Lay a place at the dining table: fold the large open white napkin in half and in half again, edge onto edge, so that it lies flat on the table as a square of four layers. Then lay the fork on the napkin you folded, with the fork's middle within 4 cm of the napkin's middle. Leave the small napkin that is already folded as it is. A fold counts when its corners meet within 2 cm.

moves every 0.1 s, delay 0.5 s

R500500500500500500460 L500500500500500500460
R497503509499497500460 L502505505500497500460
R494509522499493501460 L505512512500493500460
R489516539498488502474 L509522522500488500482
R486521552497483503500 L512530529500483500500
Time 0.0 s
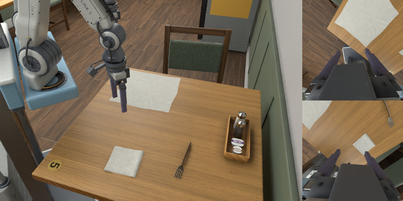C539 R474643421500600500546500411080e429522431 L457632523500600500546500411080e398525519

R482524560496481504500 L515535534500480500500
R481526564496479504500 L516537537500479500500
R481526565496479504500 L516538537500479500500
R481527566496479503500 L515538537500479500500
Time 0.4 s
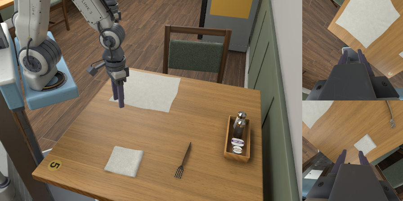C539 R472645427499600499551499414024e430522433 L458636526500600500551500414024e401527521

R481527566497479503500 L515539535501479499500
R481527566497479504500 L515540534501479499500
R482528565497479504500 L514542531501479499500
R482531564496479504500 L512544529500479500500
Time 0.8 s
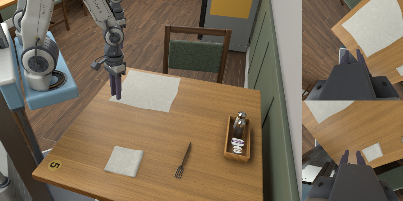C539 R467653445496600493568498427024e435524440 L463646537499600500568500427024e409531525

R483537559497480504500 L510546524500480500500
R485542551497482504500 L507547518500482500500
R489543538498486503500 L505542512501486499500
R494539523 L503534506
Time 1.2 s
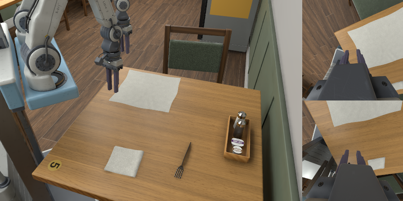C539 R460662468495599487584497446024e442529457 L468660549500600500584500446024e420540533

R497528511 L502522503
R499516504 L500512501500500500500
hold
hold
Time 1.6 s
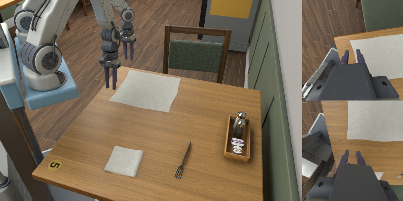C539 R454676489494598480595500469024e444544483 L471678557500600500595500469024e431555542

hold
R500500500 L500501500
R501507500 L501507500
R501515500 L502515500
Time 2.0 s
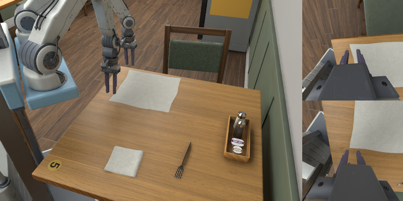C539 R453684491494598480596500471024e446551488 L472684558500600500596500471024e433559543

R502523500 L503524500
R502526501 L503528500
R502524501 L503526500
R501520501500501500500 L502520500
R500512500 L501512500
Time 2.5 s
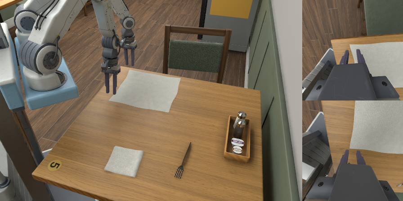C539 R453685492494598480596500471024e446551488 L472685558500600500596500471024e433559543

hold
R500507500500500500497
R500507500500500500509
hold
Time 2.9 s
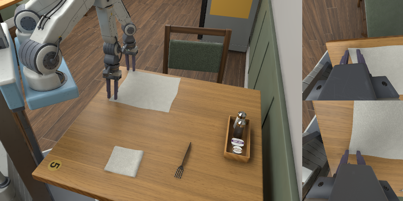C539 R454693492494598480596500471024e450558492 L473694558500600500596500471024e437566544

hold
hold
hold
R500507500501500501494 L500507500500500500494
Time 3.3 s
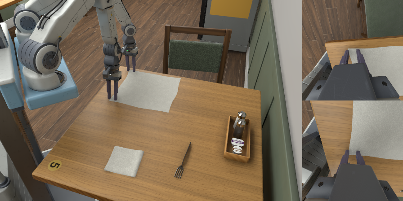C539 R454694492495598480596499470022e450559493 L473694558500600500596500471024e438568544

hold
R500507500500500501494 L500507500500500500494
hold
R499507500500499501495 L499507500500500501495
hold
R499507499500500501497 L498507500500500501497
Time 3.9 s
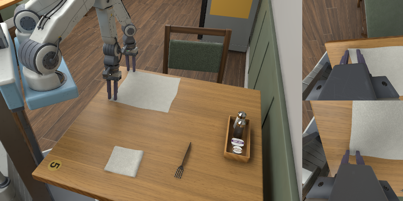C539 R454694492495598480595499470018e450559493 L473694558500600500596500471019e438568544

hold
L498507500500500500497
hold
R499507499500500501497
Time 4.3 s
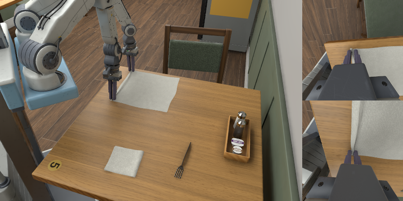C539 R454694492495598480596499470007e450559493 L473694558501600500596499471009e438568544

hold
R495503500 L493503501
R487496503 L486495503499500501504
R477485506 L475484507
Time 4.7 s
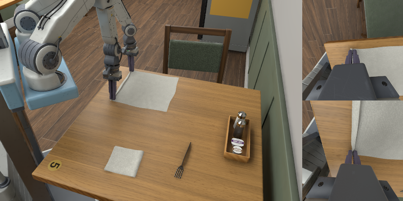C539 R454694492494598480596499470004e450559493 L474694558501600500596499471002e438568544

R468472509500500500504 L468471510499500499500
R462463511 L463462512
R459461512 L460461513
R461460512 L461460512500500499500
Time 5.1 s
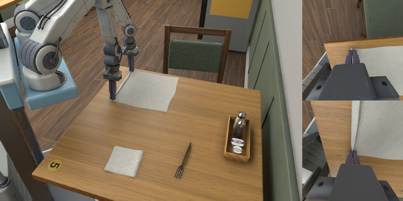C539 R454693492494598481596500470002e450559493 L473694558501600500596499471002e437567544

R467458510 L466457510
R486460504 L485459504500500499500
R513466496 L512465496499500499500
R534475489 L533475489
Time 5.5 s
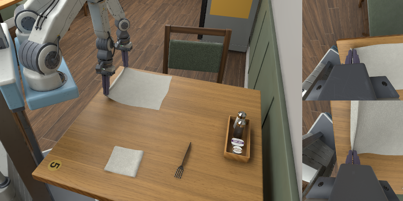C539 R445686495494598481596500470002e441552493 L464686561502600499596498471002e431558547

R541482486 L542482487499500499500
R533488489 L533489489
R519494494 L520494494
R508498498 L508498497500500499500
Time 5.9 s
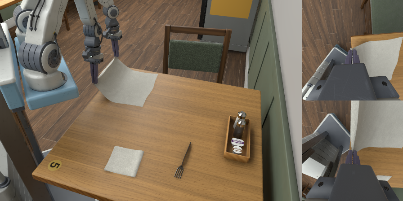C539 R434672498495598481596499471002e428541487 L452672564503600499596497471002e419544547

hold
L500501500
hold
hold
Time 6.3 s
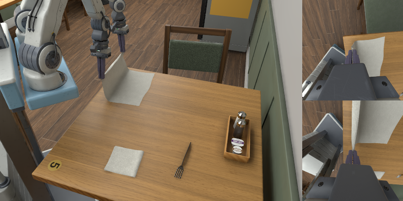C539 R446664494493598481595501470002e434536478 L465664561504600498596496471002e420543542

hold
hold
L500500500
hold
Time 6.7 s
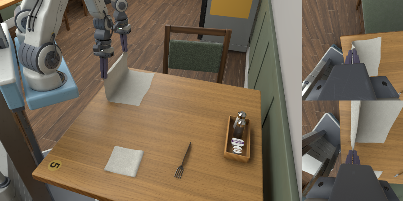C539 R447664494494598480596500470002e434536478 L466664560505600499596495471002e420543542

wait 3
R511505496 L510505497
R522510493500499500500 L521510494500500499500
R534517490 L533518490499499498500
R540522489500498500500 L538522489499499497500
R542526488 L539527489499499496500
R541530488 L539530489500499496500
R538533489500499499500 L537533490499498496500
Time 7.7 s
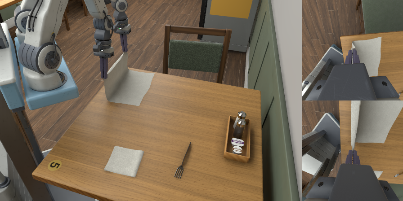C539 R448664494494598480596500470002e435536478 L466664560505600499596495471002e421544542

R536535490500498499500 L536534490
R535536491 L534535491499499497500
R533535491 L532533491499499497500
R527530492500499500500 L526528493500499497500
